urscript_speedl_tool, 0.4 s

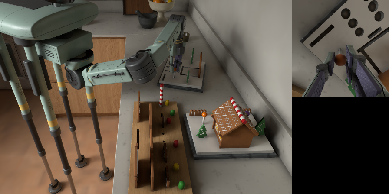R 150 600 1083, 1 100 1, 82 -1 57, 20. Base. Camera 682, 0 59 81, 100 0 0

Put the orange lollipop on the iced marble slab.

speedl(in_tool([0.000, 0.000, 0.000, 0.00, 0.00, 0.00]), a=5)
rq_move(189)
set_base([0.000, 0.000, 0.000])
